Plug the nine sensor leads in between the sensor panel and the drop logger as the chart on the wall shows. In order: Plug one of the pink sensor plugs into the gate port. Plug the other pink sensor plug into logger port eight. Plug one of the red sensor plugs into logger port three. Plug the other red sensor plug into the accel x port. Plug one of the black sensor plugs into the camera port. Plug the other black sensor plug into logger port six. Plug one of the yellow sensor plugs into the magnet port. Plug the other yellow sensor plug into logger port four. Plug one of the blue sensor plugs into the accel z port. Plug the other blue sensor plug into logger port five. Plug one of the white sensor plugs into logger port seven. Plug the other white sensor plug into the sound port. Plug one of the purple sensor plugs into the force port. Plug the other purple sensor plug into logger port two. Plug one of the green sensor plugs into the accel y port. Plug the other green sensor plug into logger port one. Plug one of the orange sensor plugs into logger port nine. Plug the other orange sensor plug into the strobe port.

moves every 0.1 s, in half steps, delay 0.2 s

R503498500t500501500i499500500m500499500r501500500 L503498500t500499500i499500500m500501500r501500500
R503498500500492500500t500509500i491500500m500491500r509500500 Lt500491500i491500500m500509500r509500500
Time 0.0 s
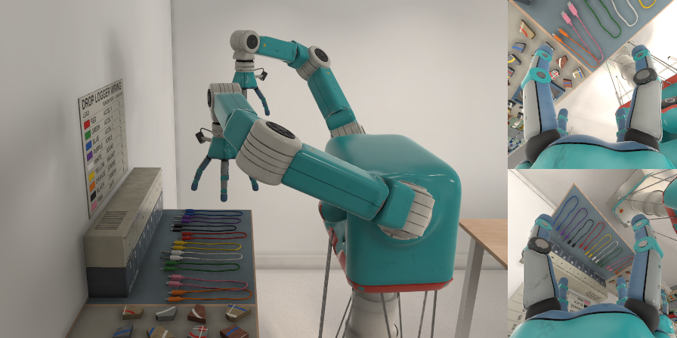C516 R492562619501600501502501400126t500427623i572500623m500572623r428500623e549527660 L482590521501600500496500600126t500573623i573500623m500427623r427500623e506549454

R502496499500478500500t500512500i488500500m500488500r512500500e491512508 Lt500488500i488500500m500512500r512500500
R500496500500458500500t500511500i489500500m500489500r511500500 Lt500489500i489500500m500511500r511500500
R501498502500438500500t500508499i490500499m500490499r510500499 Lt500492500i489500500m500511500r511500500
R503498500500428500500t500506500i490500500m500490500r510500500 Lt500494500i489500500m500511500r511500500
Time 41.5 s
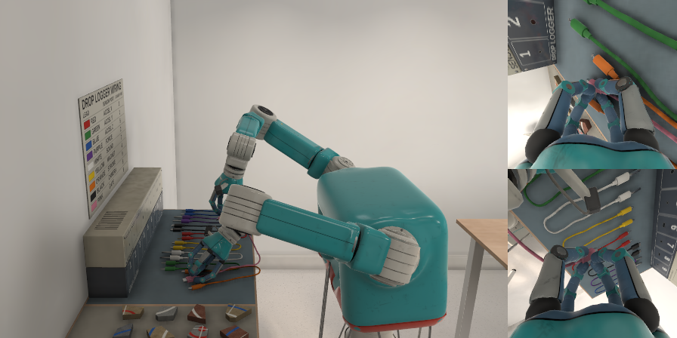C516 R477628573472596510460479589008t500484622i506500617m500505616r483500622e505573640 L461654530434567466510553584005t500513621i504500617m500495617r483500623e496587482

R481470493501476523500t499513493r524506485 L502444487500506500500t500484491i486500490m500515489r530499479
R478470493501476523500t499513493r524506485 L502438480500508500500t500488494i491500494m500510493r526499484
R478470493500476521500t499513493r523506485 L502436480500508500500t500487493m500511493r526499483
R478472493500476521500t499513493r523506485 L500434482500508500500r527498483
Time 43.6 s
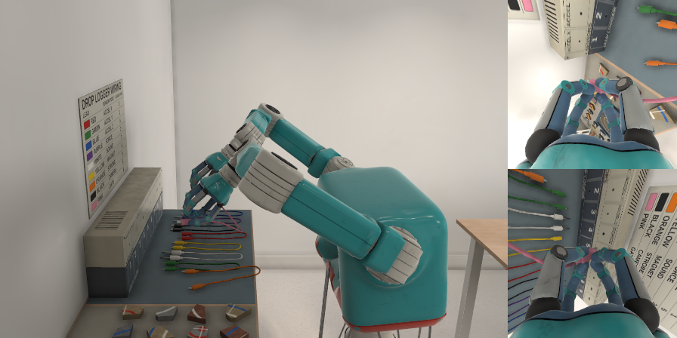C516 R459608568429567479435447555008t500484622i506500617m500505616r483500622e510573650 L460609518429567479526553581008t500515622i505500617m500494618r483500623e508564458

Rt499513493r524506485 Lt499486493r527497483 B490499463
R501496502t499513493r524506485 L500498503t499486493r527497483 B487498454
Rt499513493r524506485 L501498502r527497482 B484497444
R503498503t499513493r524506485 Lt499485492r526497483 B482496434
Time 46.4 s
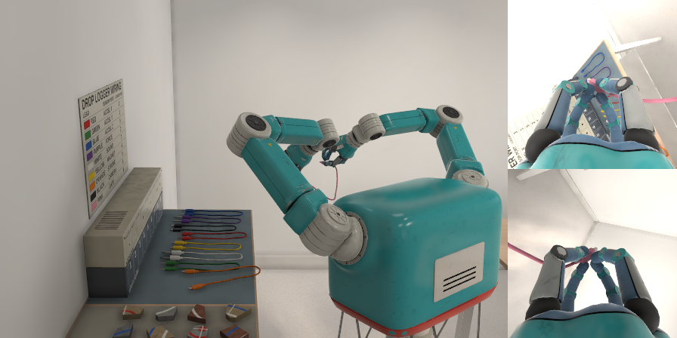C516 R565608650446567552515447584008t500484622i506500617m500505616r483500622e661572647 L524608624446567551583553519009t500516623i505500617m500494618r483500623e496564550

R503498500t499515492i489500493m500490494r526506483 L503498500t499485492r526497483 B527456449
Rt499513493i491500494m500492495r524506485 Lt499485492r526497483 B529454446
Rt499513493r524506485 Lt499485492r526497483 B528452445
Rt499513493r524506485 Lt499485492r526497483 B527450447
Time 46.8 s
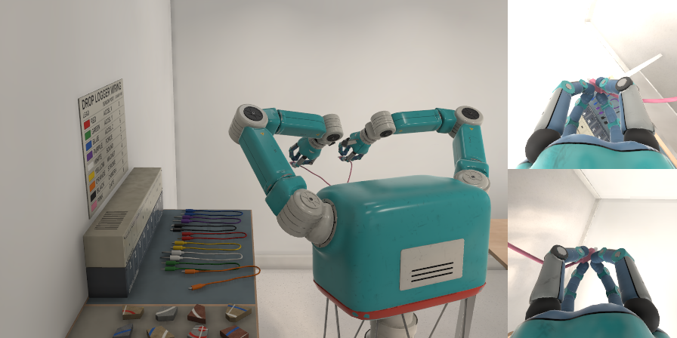C516 R584608667458567562532447579008t500484622i506500617m500505616r483500622e677572643 L538608650458567561585552501009t500516623i505500617m500494618r483500623e495564583

Rt499513493r524506485 Lt499485492r526497483 B526447453
Rt499515492i489500493m500490494r526506483 Lt499485492r526497483 B524445458
Rt499513493i491500494m500492495r524506485 Lt499485492r526497483 B521443464
Rt499516491i487500491m500488492r528506481 Lt499485492r526497483 B518441472
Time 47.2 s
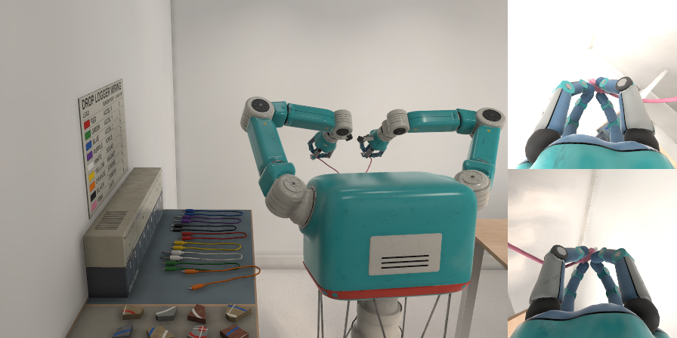C516 R610608682475567570551447568008t500484622i506500617m500505616r483500622e696572635 L561609677474567570583552480009t500516623i505500617m500494618r483500623e505564626

Rt499515492i489500492m500490493r526506483 Lt499485492r526497483 B514439481
Rt499513493i491500494m500493495r523506485 Lt499485492r526497483 B510438492
Rt499513493r523506485 L499496496t499485492r526497483 B505436503
Rt499514492i489500493m500491494r526506483 Lt499485492r526497483
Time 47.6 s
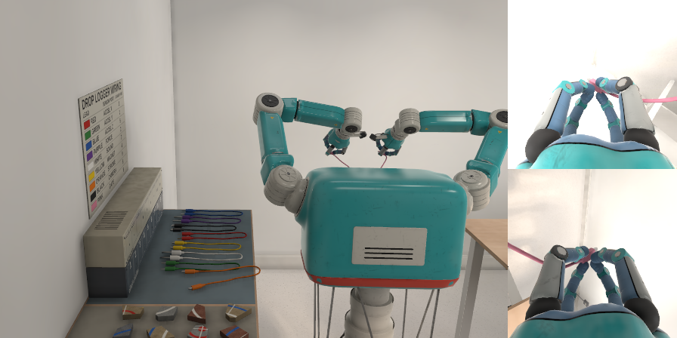C516 R623609687483567572558448562008t500484622i506500617m500505616r483500622e702572631 L574609689483567572580552470009t500516623i505500617m500494618r483500623e511564643

R496494495t499514492r526506483 Lt499483490i488500491m500514490r528497480 B499435518
Rt499518489i485500489m500486490r530506479 Lt499483491r528497481 B498438494
Rt499521487i481500485m500482486r533505474 Lt499481489i485500489m500516488r530497478 B501439495
R503498497t499521487r533505474 Lt499485492i490500493m500512492r526497483 B504439511
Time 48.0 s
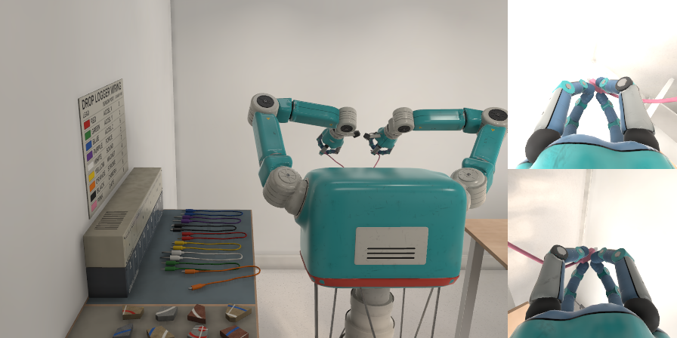C516 R616608689479567571554447565008t500484622i506500617m500505616r483500622e699572637 L567608687479567571582552475009t500516623i504500617m500494618r483500623e508564640

R497496497500498500500t499514492i489500492m500490493r527506482 Lt499485492r526497483 B506438542
R494498500t499513493i490500493m500491494r526506483 L494498500t499485492r526497483 B506438566
R493498498t499515492i488500492m500489493r528506481 Lt499481489i486500489m500516488r530497478 B505440568
Rt499514493i489500493m500491494r526506483 L497498497t499485492i490500493m500512492r526497483 B504443552
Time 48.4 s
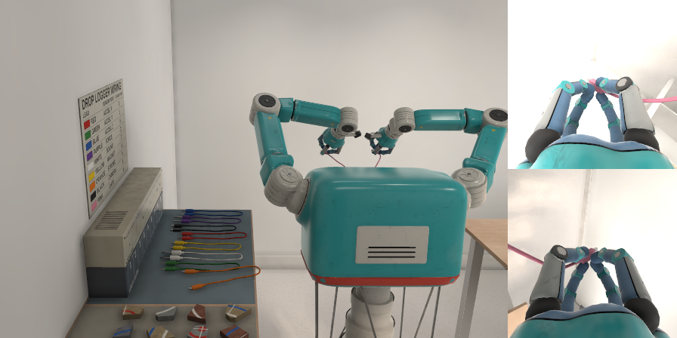C516 R613608691476567570552448568007t500484622i506500617m500505616r483500622e699572638 L564609688476567570582553478009t500516623i504500617m500494618r483500623e508564641

Rt499517490i485500489m500487490r530506478 Lt499482490i486500490m500516489r530497479 B505446556
Rt499517490r530506479 L502496499500498500500t499485492i490500494m500512493r526497483 B506446583
Rt499514492i489500493m500491494r526506483 L492496499t499482490i486500490m500516489r530497479 B505448597
R496498498t499516491i487500491m500489492r528506481 L496498498r530497479 B503451601
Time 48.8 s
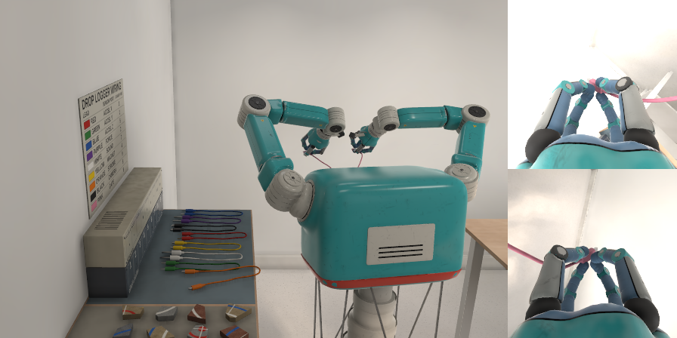C516 R592608695465567565540447575007t500484622i506500617m500505616r483500622e684573661 L545609683464567565585553492009t500516623i504500617m500494618r483500623e496564625

Rt499515492r528506481 Lt499485492i490500493m500512492r526497483 B502454601
Rt499512494i492500495m500493496r524506485 Lt499485492r526497483 B501459590
Rt499512494r524506485 Lt499485492r526497483 B501463582
Rt499516491i487500491m500489492r528506481 Lt499485492r526496483 B502466584
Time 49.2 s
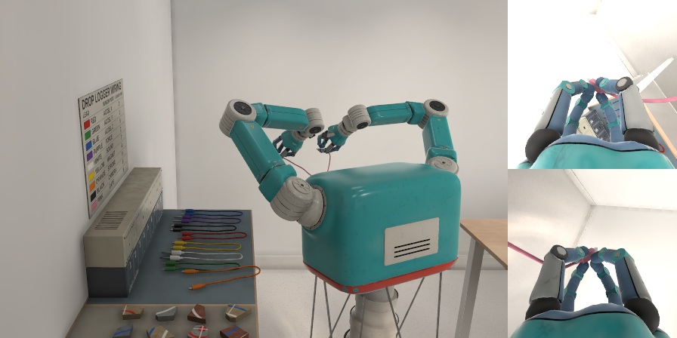C516 R560608692449567554518447583007t500484622i506500617m500505616r483500622e657572684 L517609668448567553584552516009t500516623i504500617m500494618r483500623e486564599

Rt499512493i491500494m500493495r524506485 Lt499485492r526496483 B504469585
Rt499512493r524506485 Lt499485492r526496483 B505472585
Rt499514493i489500493m500491494r526506483 Lt499485492r526496483 B505475589
Rt499514493r526506483 Lt499485492r526496483 B504478586
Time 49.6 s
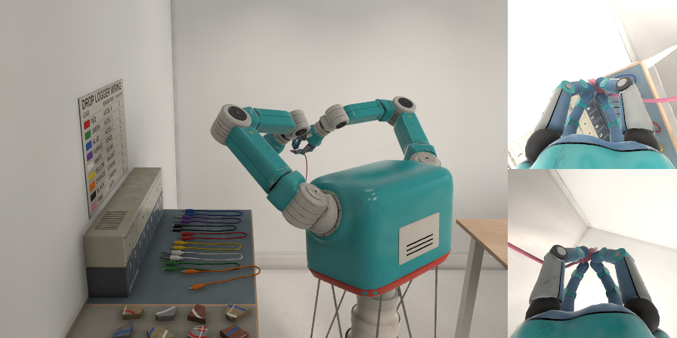C516 R534608684438567541499447585008t500484622i506500617m500505616r483500622e631572698 L498609651438567540578552534009t500516623i505500617m500494618r483500623e483564576

Rt499514493r526506483 Lt499485492r526496483 B505481578
Rt499513493i491500494m500493495r524506485 L502496499t499485492r526496483 B506485569
Rt499513493r523506485 Lt499485492r526496483 B506487567
Rt499513493r523506485 Lt499485492r526496483 B505489563
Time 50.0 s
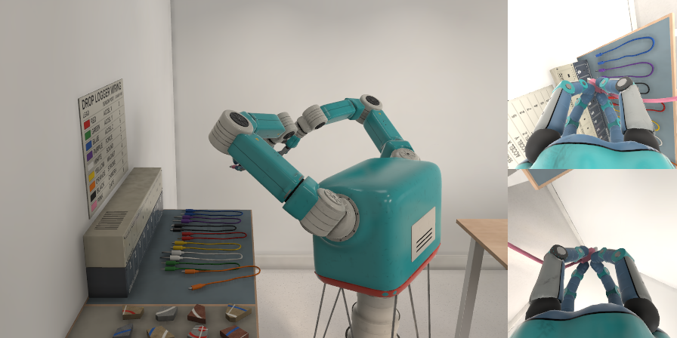C516 R514608672431567528483447583008t500483622i506500617m500505616r484500622e609572704 L485608633431567527570552548009t500516623i505500617m500494618r483500623e484564559

Rt499515492i489500492m500490493r526506483 Lt499485492r526496483 B505492552
Rt499513493i491500494m500492495r523506485 Lt499485492r526496483 B505494542
Rt499513493r523506485 L500498503t499485492r526496483 B505495536
Rt499513493r523506485 Lt499485492r526496483 B505497528
